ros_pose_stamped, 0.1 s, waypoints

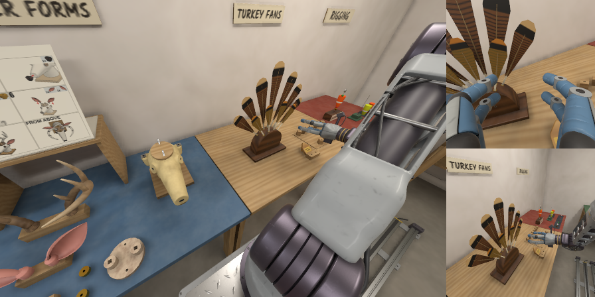R 625 -561 183, 98 2 -20, -5 -94 -34, 76, tips 18 -46 147, 18 46 147, -18 45 147, -18 -46 146. Base. Camera 276 147 590, 65 -38 -65, -51 -86 0
pose: {position: {x: 0.6254, y: -0.5610, z: 0.1834}, orientation: {x: -0.765, y: 0.126, z: -0.620, w: 0.118}}
gripper: {position: 0.0756}
thumb: {thumb_x: 0.0182, thumb_y: -0.0461, thumb_z: 0.1467}
index: {index_x: 0.0184, index_y: 0.0455, index_z: 0.1466}
middle: {middle_x: -0.0184, middle_y: 0.0454, middle_z: 0.1471}
ring: {ring_x: -0.0184, ring_y: -0.0455, ring_z: 0.1465}
base: {forward: 0.0000, left: 0.0000, turn_left: 0.000}

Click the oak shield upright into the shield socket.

pose: {position: {x: 0.6188, y: -0.5684, z: 0.1700}, orientation: {x: -0.786, y: 0.106, z: -0.602, w: 0.097}}
gripper: {position: 0.0791}
thumb: {thumb_x: 0.0182, thumb_y: -0.0473, thumb_z: 0.1466}
index: {index_x: 0.0184, index_y: 0.0475, index_z: 0.1465}
middle: {middle_x: -0.0184, middle_y: 0.0474, middle_z: 0.1470}
ring: {ring_x: -0.0184, ring_y: -0.0474, ring_z: 0.1463}
base: {forward: 0.0000, left: -0.0004, turn_left: 0.000}
